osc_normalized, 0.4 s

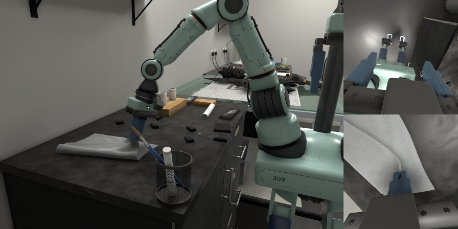R 145 -568 43, 20 -21 -96, -89 37 -27, 3. L 295 -36 271, 0 0 -100, 0 -100 0, 94. Camera 829 -145 355, -88 -38 -29, -39 92 1

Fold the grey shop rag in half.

[-0.068, 0.167, -0.073, 0.032, -0.152, -0.354, 1.00, 0.000, 0.000, 0.000, 0.000, 0.000, 0.000, -1.00]
